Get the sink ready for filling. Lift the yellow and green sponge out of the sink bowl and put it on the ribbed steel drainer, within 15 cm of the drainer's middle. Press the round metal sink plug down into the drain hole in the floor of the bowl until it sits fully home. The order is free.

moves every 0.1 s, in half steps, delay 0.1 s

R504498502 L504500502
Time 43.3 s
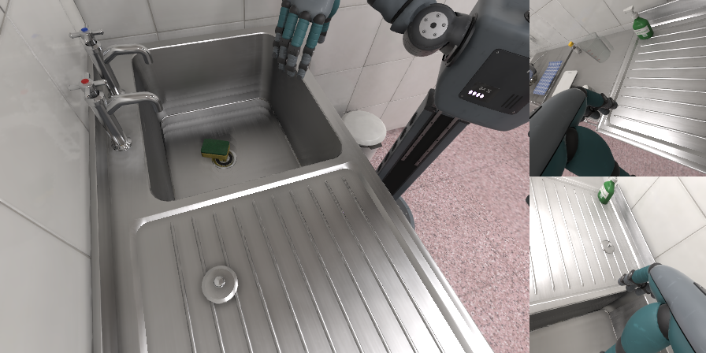C557 R527580365500600500457500410096t515488623i521606624m504606625r487607622l472604602e549565444 L593572302500600500543500590096t515512623i521394624m504394625r487393622l472396602e667547314

hold
R502500502i501500500r500489501l500498501
R502500502i502500500m501500500r500458494l502476507
Rm502500500r502437467l506446496
Rr503452448l507440467
Ri501500500l505464455
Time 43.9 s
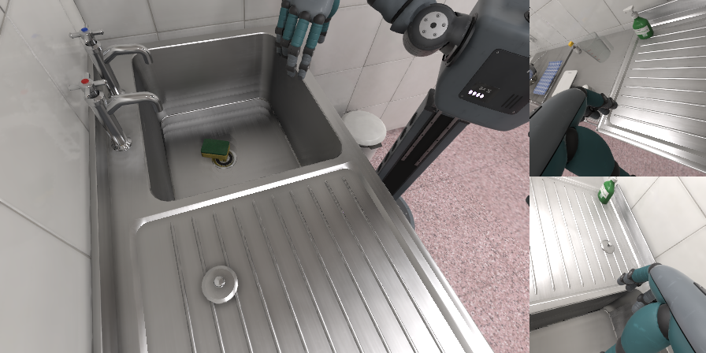C557 R527581365500600500457500410096t515488623i523605624m505606625r489548600l476560604e549565444 L593572302500600500543500590096t515512623i521394624m504394625r487393622l472396602e667547314

Rl501491467
Rl500501486
Rr500500498l500501496
R504504502r500500496l500501497 L502504502
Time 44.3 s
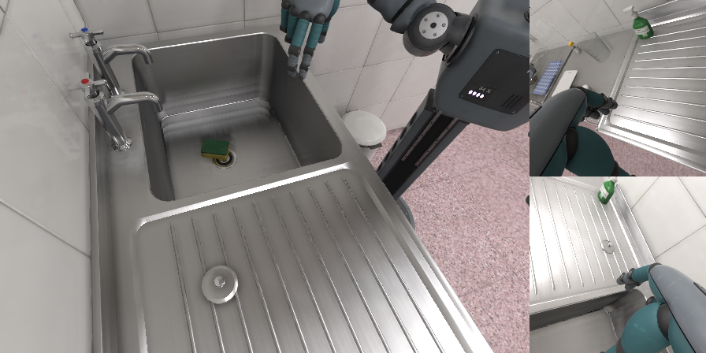C557 R527581365500600500457500410096t515488623i524605624m506606625r490540570l479538563e549565444 L593572302500600500543500590096t515512623i521394624m504394625r487393622l472396602e667547314

R504516502e498518498 L502516502e496518500
R502532502e498534498 L504532500e496536500
R502546502e498544498 L504546500e498544498
R502550500e498548500 L504550502e500544496
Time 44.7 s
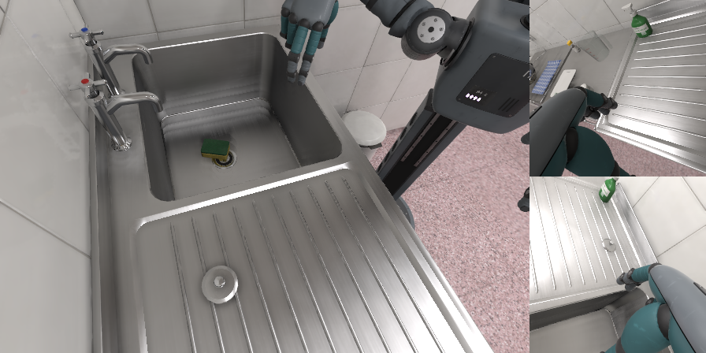C557 R527586365500600500457500410096t515488623i524605624m506606625r490540567l478539560e549572444 L593578302500600500543500590096t515512623i521394624m504394625r487393622l472396602e667553313

R504542502e498542498 L504542502e498542498
R504538502e498540498 L502538502e496540500
R504536502e500538498 L502536502e496538500
R504534502e500536498 L504534502e496538502
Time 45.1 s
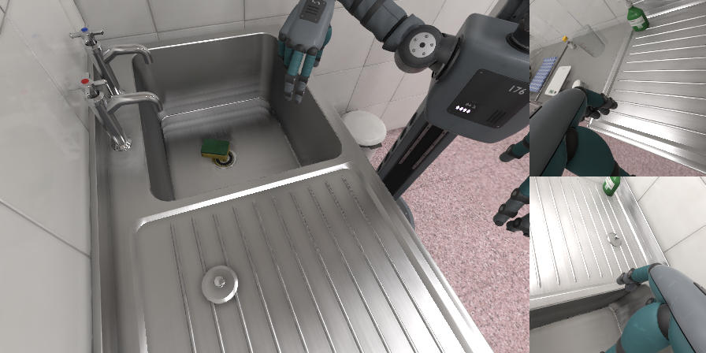C557 R527595365500600500457500410096t515488623i524605624m506606625r490540567l478539560e549579444 L593586302500600500543500590096t515512623i521394624m504394625r487393622l472396602e667560313

R502526502e502530496 L504526502e494536505
Re500516496 Le494520505
hold
hold
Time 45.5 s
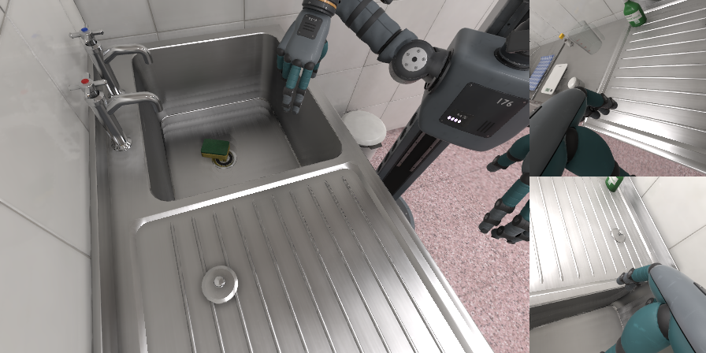C557 R527600365500600500457500410096t515488623i524605624m506606625r490540567l478539560e549585444 L593592302500600500543500590096t515512623i521394624m504394625r487393622l472396602e667566314

hold
hold
R506508513500506500500t500503501i500498501m500497500
R507514529498512500500t500504501i500496501m500498500r500500499
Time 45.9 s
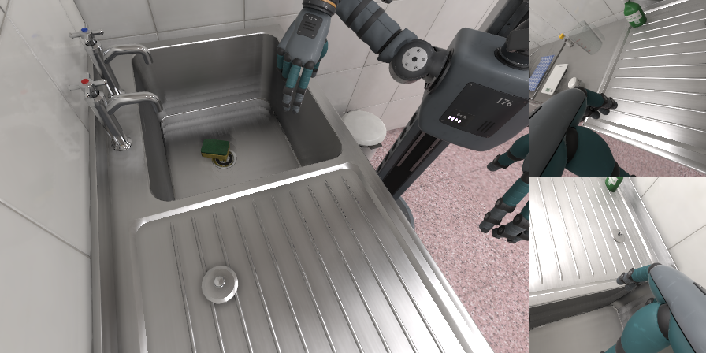C557 R527601366500600500456500410096t515488623i524605624m506606625r490540567l478539560e549585444 L593592302500600500543500590096t515512623i521394624m504394625r487393622l472396602e667566314

R507520545498520500500t500514503i500491502m500493501r500500498l501500498
R504528556498526498500t500504501i500498500m500497500r500501500l501500500
R499536561498530498500t500497499i500503499m500501499
R494540557500534498500m500503499r500500501l500500501
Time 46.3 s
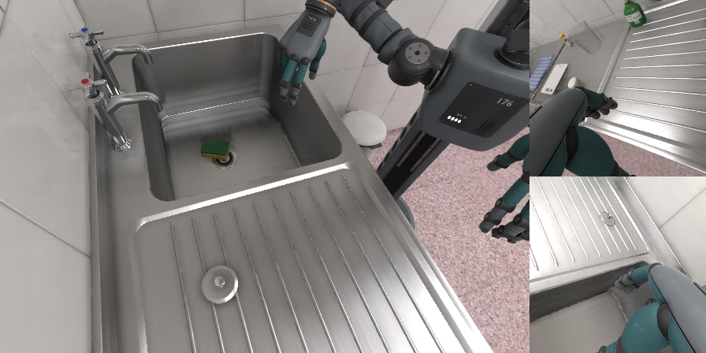C557 R528606376501600498442499419089t515496625i524600626m506601626r490540566l479539559e555589452 L593592302500600500543500590096t515512623i521394624m504394625r487393622l472396602e667566314

R489540549500536498500
R483542542498536498500i500501500
R480544536498536498500t500499500
R477544531500536498500
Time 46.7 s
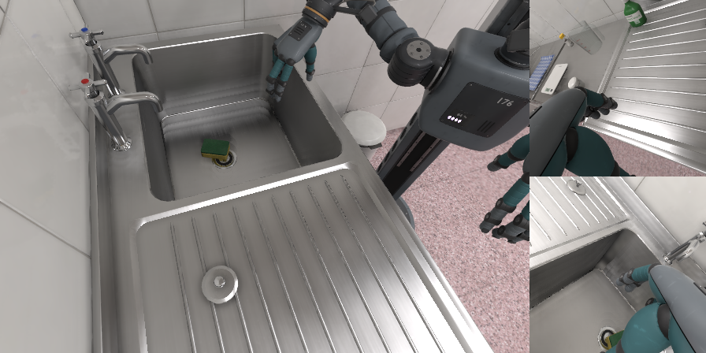C557 R524616386502600496422499438096t515491624i524603625m506603625r490540566l479539560e566591461 L593592302500600500543500590096t515512623i521394624m504394625r487393622l472396602e667567313

R473542525500538500500
R470544521498538500500
R468544518498536498500
R468544516498536498500
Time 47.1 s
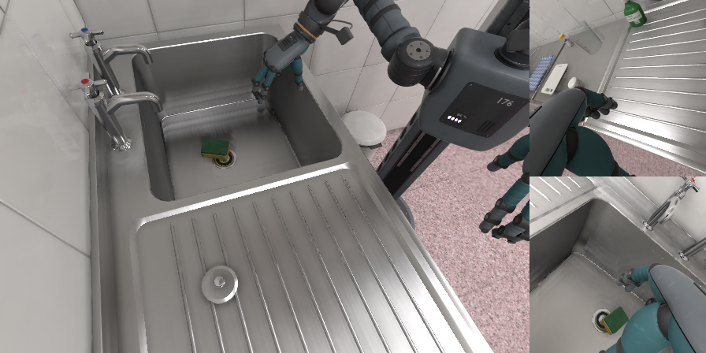C557 R517627392502600494406500465096t515491624i524603625m506603625r490540566l479539560e571589463 L593592302500600500543500590096t515512623i521394624m504394625r487393622l472396602e667567313

R467544514498536498500
R467544514498536500500
R466544516498536500500
R468544516498536498500
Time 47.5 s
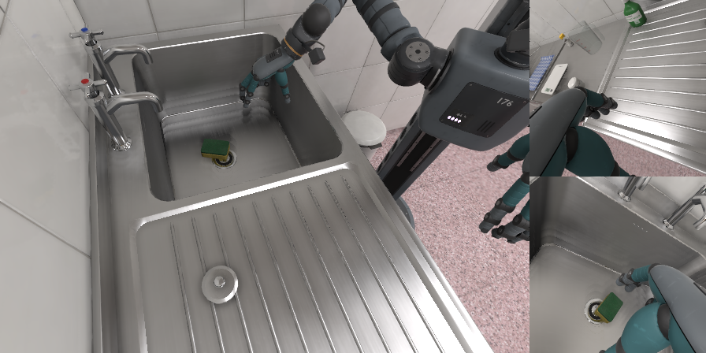C557 R509636394502600492401501489096t515491624i524603625m506603625r490540566l479539560e568588461 L593592302500600500543500590096t515512623i521394624m504394625r487393622l472396602e667567313

R467544514498538498500
R467544514498536500500
R465544514498536500500
R466544516498538498500
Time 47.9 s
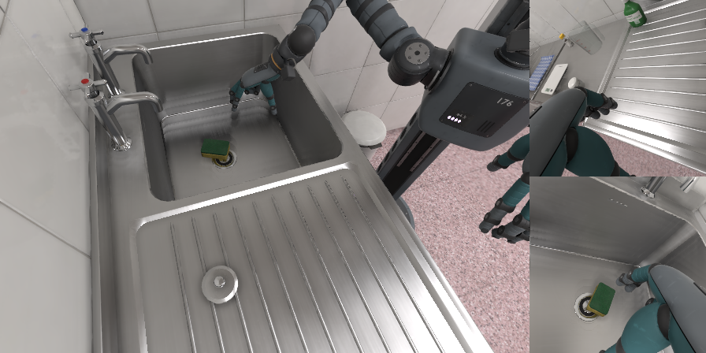C557 R501647397500599490402502517096t515491624i524603625m506603625r490540566l479539560e562588457 L593592302500600500543500590096t515512623i521394624m504394625r487393622l472396602e667567313

R468544516498538498500
R467544514498536500500
R467544514498536500500
R467544514498536498500
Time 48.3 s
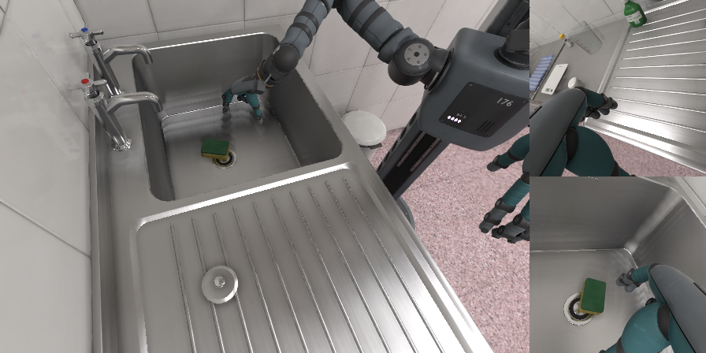C557 R492658401498599488412504548096t515491624i524603625m506603625r490540566l479539560e552592450 L593592302500600500543500590096t515512623i521394624m504394625r487393622l472396602e667567313

R468544516498536498500
R468544516498536498500
R467544514498536500500
R467544514498536500500
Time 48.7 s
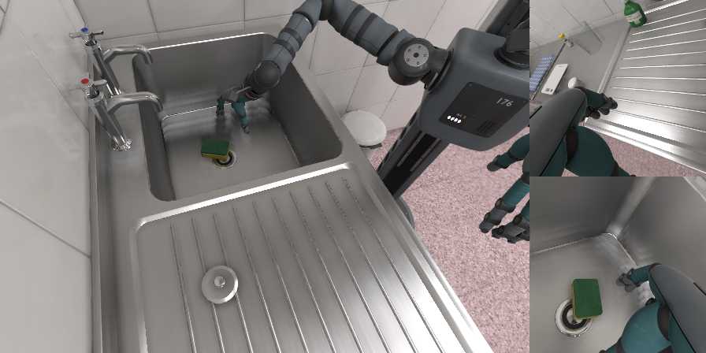C557 R485667404497599487426507567096t515491624i524603625m506603625r490540566l479539560e546596445 L593592302500600500543500590096t515512623i521394624m504394625r487393622l472396602e667567313

R467544514498536498500
R467544514498536498500
R467544514498536500500
R467542514498536500500
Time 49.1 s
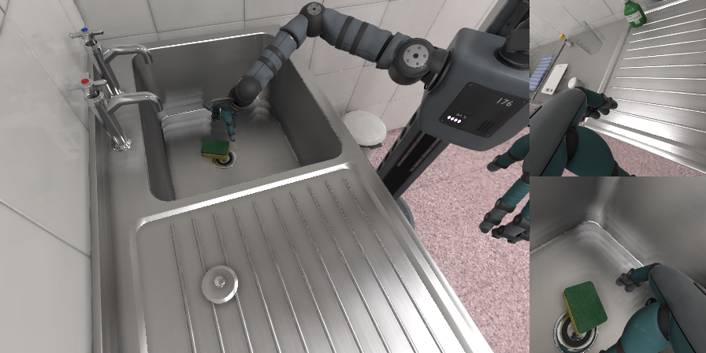C557 R477678407495599486448509585096t515491624i524603625m506603625r490540566l479539560e540603437 L593592302500600500543500590096t515512623i521394624m504394625r487393622l472396602e667567313

R469540514498534498500
R473536511498530498500
R479530510498524500500
R483522508500520500500
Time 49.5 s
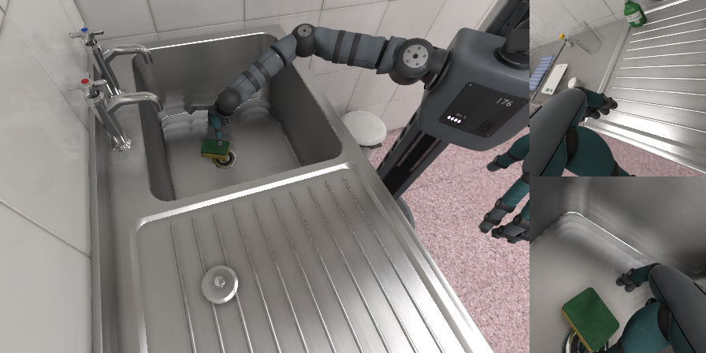C557 R469687409492599486473512595096t515491624i524603625m506603625r490540566l479539560e535613426 L593592302500600500543500590096t515512623i521394624m504394625r487393622l472396602e667567313

R489516507500516500500
R492510505498510502500
R498504502
R502500502500502500500
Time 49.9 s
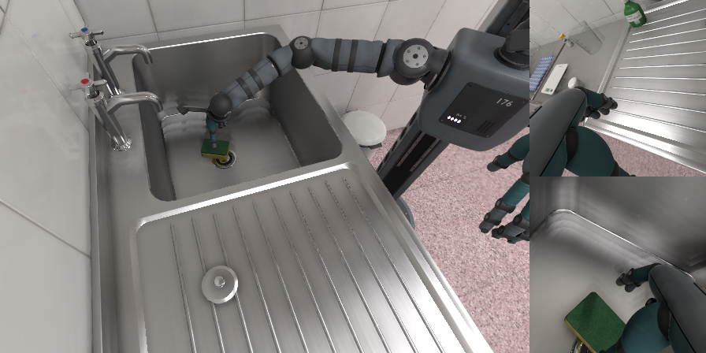C557 R467690410491599486481512597096t515491624i524603625m506603625r490540566l479539560e534617421 L593592302500600500543500590096t515512623i521394624m504394625r487393622l472396602e667566313

hold
hold
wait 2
R504496500
hold
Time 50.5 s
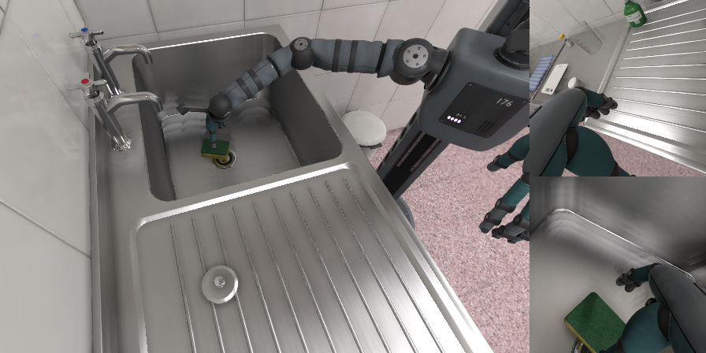C557 R467690410491599486481512597096t515491624i524603625m506603625r490540566l479539560e534617421 L593592302500600500543500590096t515512623i521394624m504394625r487393622l472396602e667566313

R504496502
hold
hold
hold
R504512502500506500500
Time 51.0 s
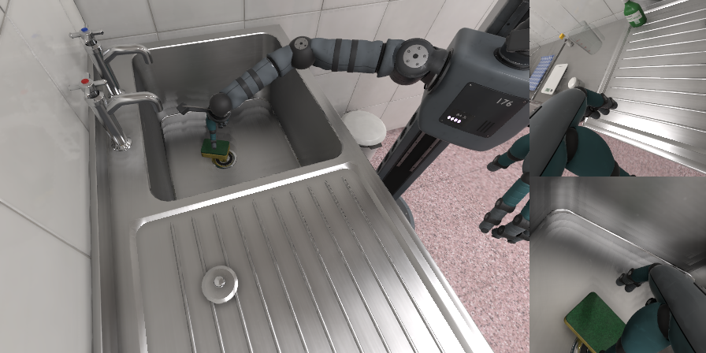C557 R467690410491599486481512597096t515491624i524603625m506603625r490540566l479539560e534617421 L593592302500600500543500590096t515512623i521394624m504394625r487393622l472396602e667566313

R506528503500510500500
R506546501500512500500
R506558501500512502500
R506556501500508502500
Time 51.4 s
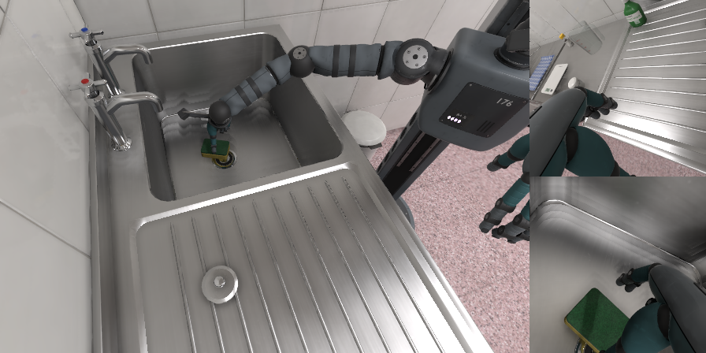C557 R468700411490599487490512599096t515491624i524603625m506603625r490540566l479539560e533623415 L593592302500600500543500590096t515512623i521394624m504394625r487393622l472396602e667567313

R504546502500504500500
R504532502
R504522502
R504510502
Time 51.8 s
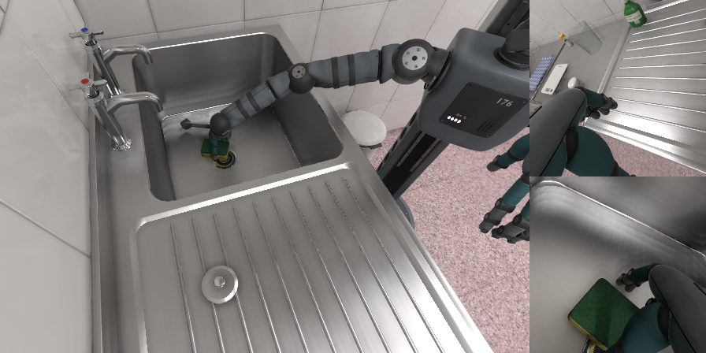C557 R468708411490599487491512599096t515491624i524603625m506603625r490540566l479539560e534628410 L593592302500600500543500590096t515512623i521394624m504394625r487393622l472396602e667566313

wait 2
Rm501500501
Rt500504501i500496501m501496501
Rt500510500i500490500m500490500
Rt500513500i500487500m500488500
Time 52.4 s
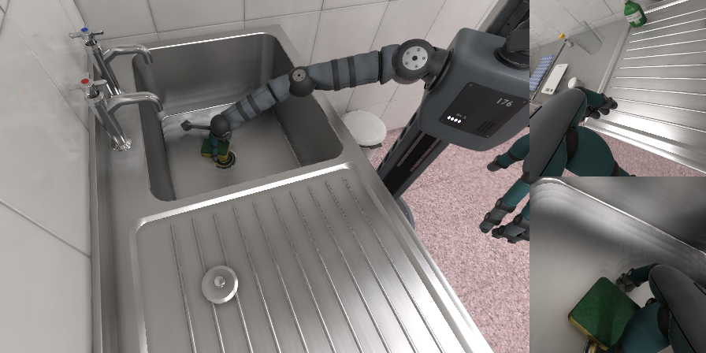C557 R468709411490599487491512599096t515491624i524602625m506603625r490540566l479539560e535630408 L593592302500600500543500590096t515512623i521394624m504394625r487393622l472396602e667566313

Rt500510500i500490500m500488500
Rt500511500i500489500m500488500
Rt500512500i500488500m500488500
Rt500511500i500489500m500488500
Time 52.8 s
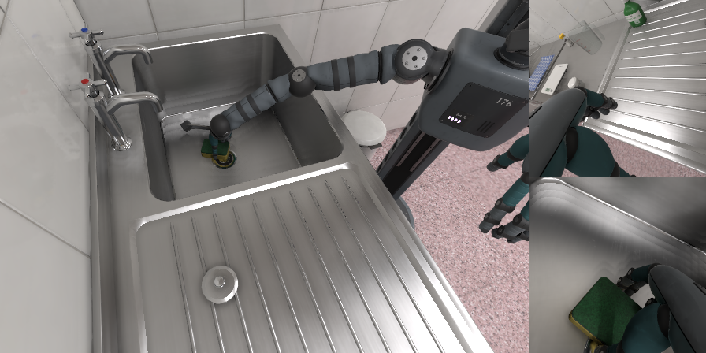C557 R468709411490599487491512599062t515507625i524585626m506585625r490540566l479539560e535630408 L593592302500600500543500590096t515512623i521394624m504394625r487393622l472396602e667566313

Rt500510500i500490500m500495500
R504494502t500498500i500495500m500494500
R504480502t500499500i500498500m500499500
R504462500t501506499i499497499m500496499r500500499l500500499
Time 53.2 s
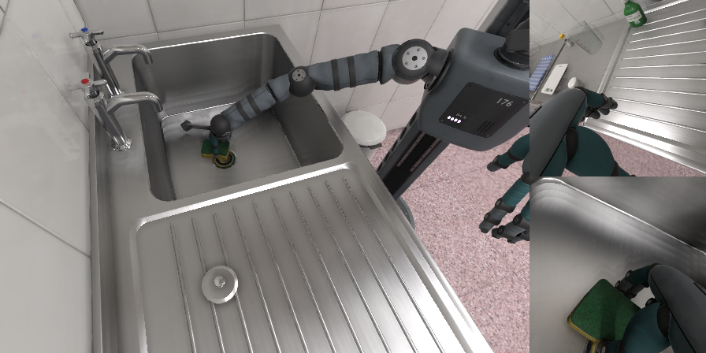C557 R468709411490599487491512599053t515510625i524579626m506578626r490540566l479539560e535630409 L593592302500600500543500590096t515512623i521394624m504394625r487393622l472396602e667566313

R506442495500498500500t501514499i499494499m500494498r500500497l500500497
R509426487500492502500t501517499i499492499m500492498
R511414473500484502500t501516498i499491499m500492498r500500497l501500497
R513410456500478502500t501515498i500491499m500492499r500500497
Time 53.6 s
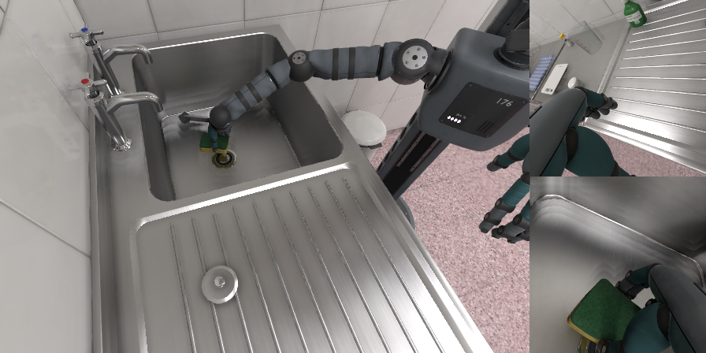C557 R468697409490599487489512599047t515514624i523577625m507575625r490540564l479539557e533621417 L593592302500600500543500590096t515512623i521394624m504394625r487393622l472396602e667566313

R518414442500470502500t501514498i500491499m499492499r500500497l501501498
R519418433500464502500i500491499r500500497l500500498
R518420432498464502500t501513498m500493498r500500497l500500498
R518420432498464502500t501510499m500494499l500500498 L502500502
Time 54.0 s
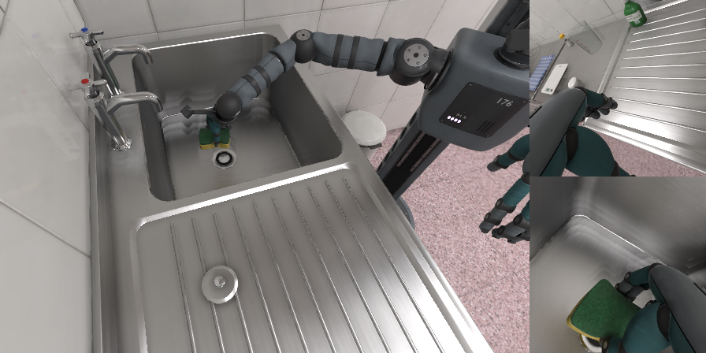C557 R471678397491599486467511594038t515519624i524572625m506571625r491540560l479540554e534613424 L593592302500600500543500590096t515512623i521394624m504394625r487393622l472396602e667567313

R518420432500464504500t501507499i499495499m500496499r499501498l500501498
R518420432500464504500t500505500i499496500m500497500
R520420429498464502500t500504500r500502500l500501500
R520422431498464502500t500504500i500497500m500497500r500501501l500500501
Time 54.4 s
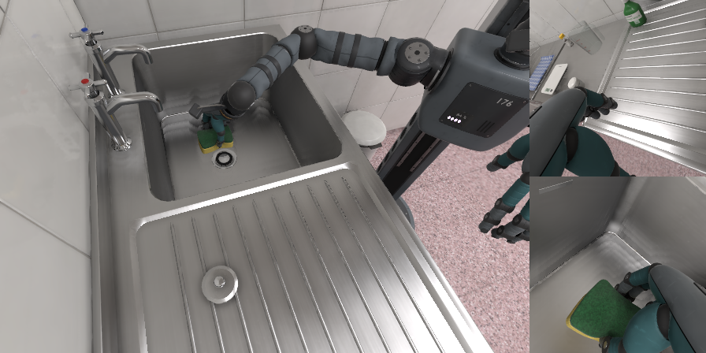C557 R475658380493598483440509580039t515517624i523572626m507570625r490541558l479541552e534611423 L593592302500600500543500590096t515512623i521394624m504394625r487393622l472396602e667567313

R520426429500464504500r500501502l500499502e490496469
R522428427500464504500t501505499m500497499r500500503l500499503e490494461
R526434425498464504500r500499503e491494457
R530444424498464502500r500499503l501500503
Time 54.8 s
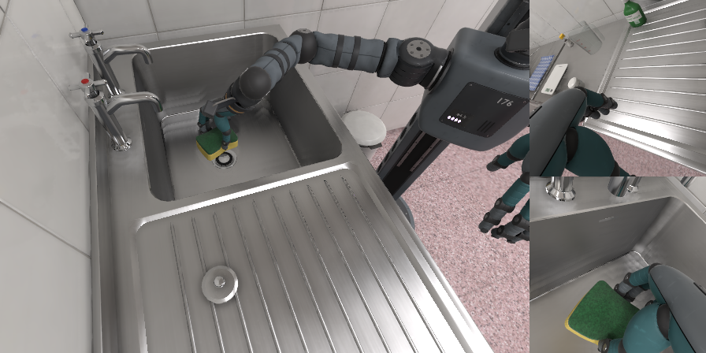C557 R480642364495598481420508560043t514514624i524572626m507571626r490541560l478540555e532610415 L593592302500600500543500590096t515512623i521394624m504394625r487393622l472396602e667567313

R533452420500464502500i500497499
R537458417500464504500t501506500r500500502
R540466413500464504500m499498499
R542472413500464502500t501508500i499496499m499497499
